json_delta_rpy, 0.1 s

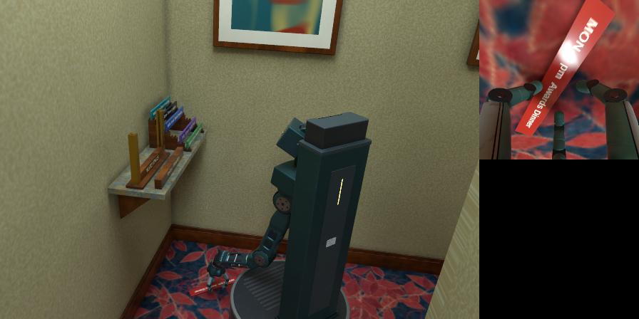R 434 130 26, 0 0 -100, -100 9 0, 64, tips 0 -40 152, 35 20 153, -35 20 153. Base. Camera -958 937 1529, 76 -50 -42, -53 -85 5

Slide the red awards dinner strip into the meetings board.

{"arm": {"position": {"x": -1.3, "y": 0.1, "z": -1.0}, "grip": 0.43}}
